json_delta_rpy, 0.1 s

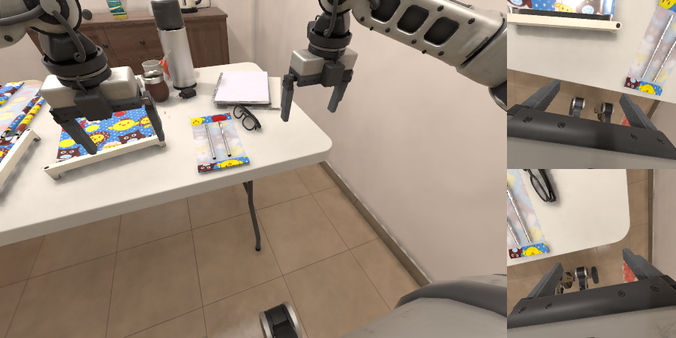R 461 -280 131, 7 0 -100, 0 -100 0, 110. L 482 100 129, 9 0 -100, 0 -100 0, 110. Camera 116 -26 365, 66 -23 -72, -33 -94 0

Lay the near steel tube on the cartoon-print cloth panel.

{"done": true}
